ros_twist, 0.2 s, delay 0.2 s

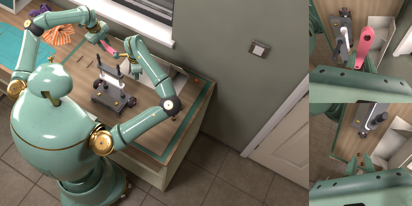R 442 -160 1144, -3 1 -100, 76 65 -1, 24. L 500 60 1154, 10 -29 -95, 97 -18 15, 25. Base. Camera -167 -631 2248, 41 25 -88, 52 -85 0

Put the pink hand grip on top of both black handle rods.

right_twist: {linear: {x: 0.000, y: 0.000, z: 0.000}, angular: {x: 0.00, y: 0.00, z: 0.00}}
right_gripper: {position: 0.024}
left_twist: {linear: {x: -0.185, y: -0.099, z: 0.075}, angular: {x: -0.08, y: 0.36, z: 0.26}}
left_gripper: {position: 0.000}
cmd_vel: {linear: {x: 0.000, y: 0.000}, angular: {z: 0.00}}
